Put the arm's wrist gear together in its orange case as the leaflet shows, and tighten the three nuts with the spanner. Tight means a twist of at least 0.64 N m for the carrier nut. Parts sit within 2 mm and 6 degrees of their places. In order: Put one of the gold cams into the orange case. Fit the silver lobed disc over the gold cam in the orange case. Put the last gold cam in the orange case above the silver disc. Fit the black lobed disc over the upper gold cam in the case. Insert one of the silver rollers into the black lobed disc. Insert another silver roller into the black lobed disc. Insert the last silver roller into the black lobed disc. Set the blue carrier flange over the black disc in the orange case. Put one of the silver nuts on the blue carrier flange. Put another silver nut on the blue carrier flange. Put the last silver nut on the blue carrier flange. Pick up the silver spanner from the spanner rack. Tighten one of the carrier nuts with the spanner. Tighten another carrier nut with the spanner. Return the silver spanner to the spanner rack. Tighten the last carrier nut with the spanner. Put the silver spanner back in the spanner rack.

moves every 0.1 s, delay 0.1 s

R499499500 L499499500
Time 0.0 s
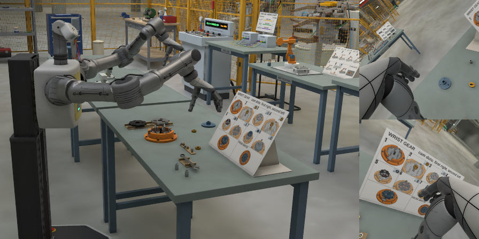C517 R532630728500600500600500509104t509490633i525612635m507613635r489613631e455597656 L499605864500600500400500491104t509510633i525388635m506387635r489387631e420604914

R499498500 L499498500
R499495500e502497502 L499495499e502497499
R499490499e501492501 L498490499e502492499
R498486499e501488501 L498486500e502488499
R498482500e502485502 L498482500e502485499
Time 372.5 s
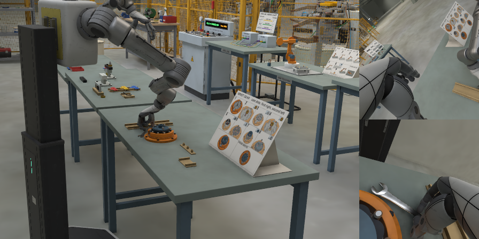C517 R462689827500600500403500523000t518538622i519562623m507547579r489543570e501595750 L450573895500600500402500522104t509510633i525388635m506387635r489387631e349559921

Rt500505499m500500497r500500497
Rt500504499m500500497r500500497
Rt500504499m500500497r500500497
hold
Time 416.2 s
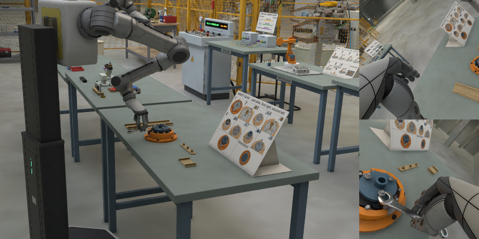C517 R458673787504600499567497426008t516538634i525562636m507563635r489547560e501574779 L450573895500600500402500522104t509510633i525388635m506387635r489387631e349558921

R504499501t495519493
R503499501500501500500t495519493
R499499504500507500500t495519493
R494500507500514500500t495519493
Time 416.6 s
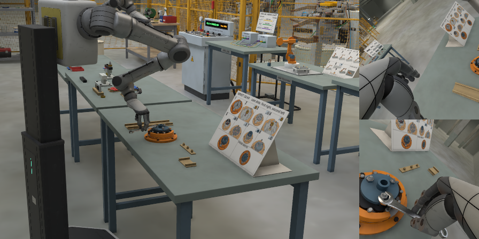C517 R460673788503600499566497425008t516538634i525562636m507563635r489547560e501573778 L450573895500600500402500522104t509510633i525388635m506387635r489387631e349558921

R491500511500520500500t495519493
R491500515500525499500t495519493
R492499518500529500500t495519493
R493499519501531500500t495519493
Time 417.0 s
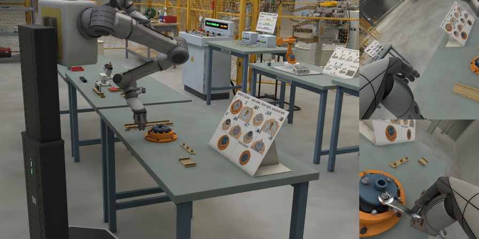C517 R456673794504600497538496408008t516538634i525562636m507563635r489547560e500576778 L450573895500600500402500522104t509510633i525388635m506387635r489387631e349558921

R496500520501532500500t495519493
R499500521500532500500t495519493
R501500522500532500500t494519493
R504499522501532500500t494519493
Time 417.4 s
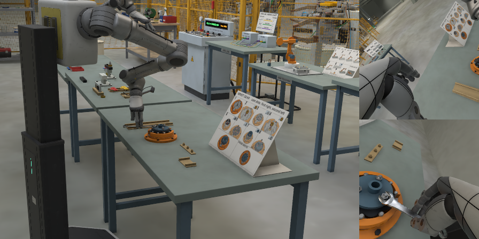C517 R455673803503600496491496400008t516538634i525562636m507563635r489547560e500579776 L450573895500600500402500522104t509510633i525388635m506387635r489387631e349558921

R507499520501532500500t494519493
R510500519501532500500t494519493
R512500518501532500500t494519493
R514499516501532500500t494519493
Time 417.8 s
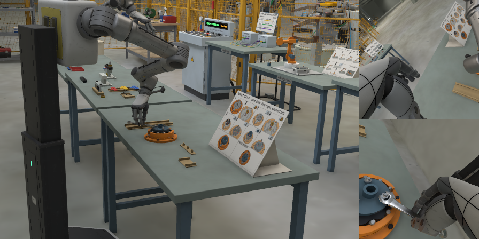C517 R458673813501600495445497416008t516538634i525562636m507563635r489547560e502581771 L450573895500600500402500522104t509510633i525388635m506387635r489387631e349558921

R516499514501532500500t494519493
R519499513501532500500t494519493e508500482
R519499510501530500500t494519493e508500482
R518499507501527500500t494519493e507501481
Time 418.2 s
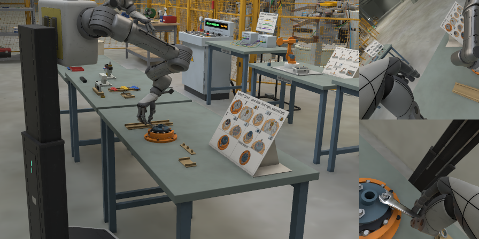C517 R465673819499600496413497451008t516538634i525562636m507563635r489547560e505581763 L450573895500600500402500522104t509510633i525388635m506387635r489387631e349559921

R514500504501522500500t494519493e505501483
R511499502501517500500t494519493
R506499503t494519493
R500499506501500500500t494519493
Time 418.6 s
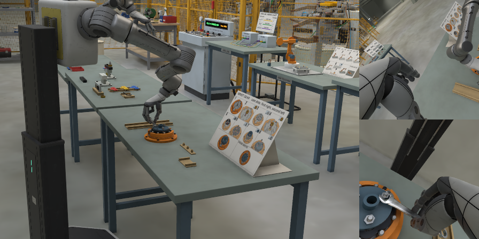C517 R471673822498600496402497480008t516538634i525562636m507563635r489547560e507581757 L450573895500600500402500522104t509510633i525388635m506387635r489387631e348559921

R498499510t494519493
R497498511500497500500t494519493i499491497
R491494506500490500500t494519493
R482492500500480499500t494519493
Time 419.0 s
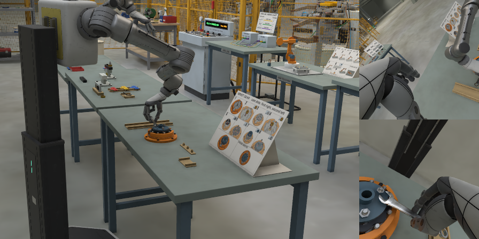C517 R470673826497600497403497475008t516538634i526562636m507563635r489547560e505582763 L450573895500600500402500522104t509510633i525388635m506387635r489387631e349559921

R474495491500470499500t494519493
R469497484500463500500t494519493e489497528
R469498478500460500500t494519493e489496526
R473499473500459500500t494519493e490497522
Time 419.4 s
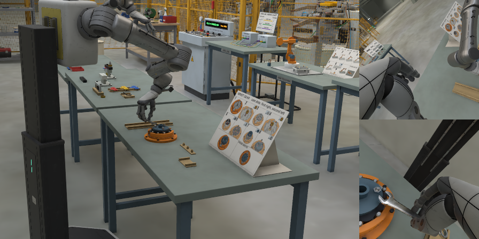C517 R459671822500600497425497434008t516538634i526562636m507563635r489547560e501580773 L450573895500600500402500522104t509510633i525388635m506387635r489387631e348558921

R478499469499459500500t494519493e491498518
R483499466499460500500t494519493e493497515
R488499464499460500500t494519493
R492499462499459500500t494519493
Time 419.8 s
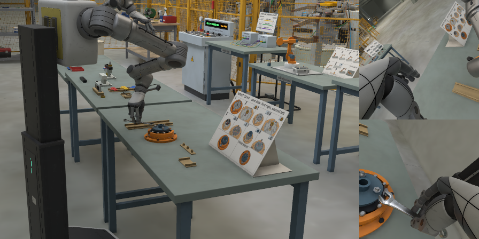C517 R450671809501600497476497403008t516538634i526562636m507563635r489547560e499579778 L450573895500600500402500522104t509510633i525388635m506387635r489387631e349558921

R498499462500459499500t494519493
R503500463500460499500t494519493
R507501465499463500500t494519493
R511502469499466500500t494519493
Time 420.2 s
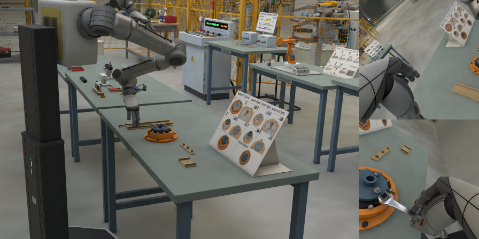C517 R450671794503600499535498406008t516538634i526562636m507563635r489547560e499577780 L450573895500600500402500522104t509510633i525388635m506387635r489387631e349558921

R515502476499471500500t494519493
R515503485500479500500t494519493
R509503493500489499500t494519493
R503501496500496499500t494519493
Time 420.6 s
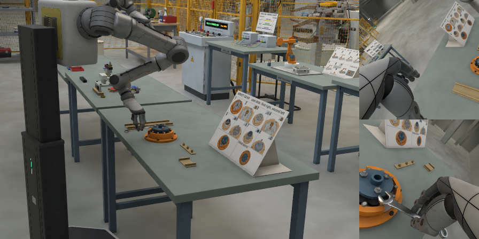C517 R456673786503600499567497426008t516538634i526562636m507563635r489547560e500574780 L450573895500600500402500522104t509510633i525388635m506387635r489387631e349558921

Rt494519493
Rt494519493
Rt494519493
R500499500500501499500t494519492
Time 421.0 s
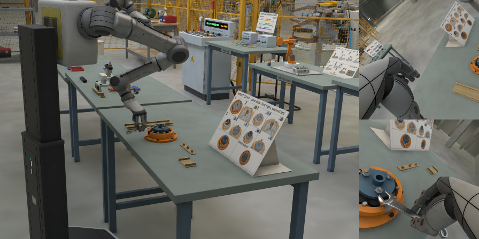C517 R456673785504600499569497427008t516538634i526562636m507563635r489547560e500574780 L450573895500600500402500522104t509510633i525388635m506387635r489387631e349558921

R501499500t494519492
R502499501t494519493
R502499501501501500500t494519493
R502500501t494519493
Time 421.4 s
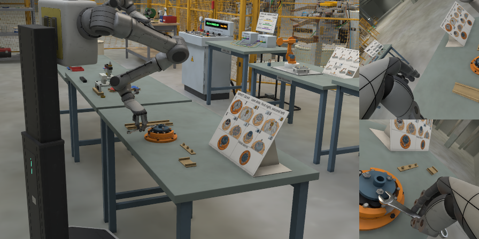C517 R457673786505600499568496426008t517538634i526562636m507563635r489547560e500574780 L450573895500600500402500522104t509510633i525388635m506387635r489387631e349558921

R502500500t494519493
Rt494519493
Rt494519493
Rt494519493
Rt494519493
R500499499t494519493
R502499500t494519493
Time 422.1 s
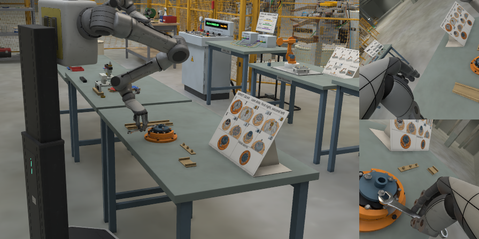C517 R458673787505600500567497426008t517538634i526562636m507563635r489547560e500574780 L450573895500600500402500522104t509510633i525388635m506387635r489387631e349558921

R504499501t494519493
R504499501t494519493
R503499501500501500500t494518493
R500499503500506500500t494518493
